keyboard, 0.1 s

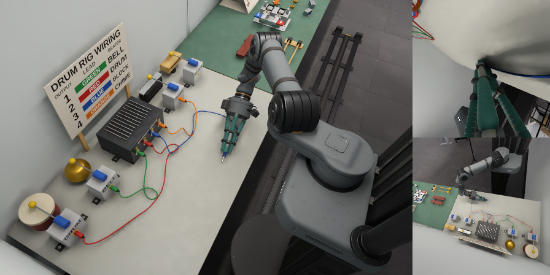R 142 960 624, -26 56 -79, 18 83 53, 17. Base. Camera 980, 5 82 57, 100 -7 0

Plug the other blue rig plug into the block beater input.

> x17
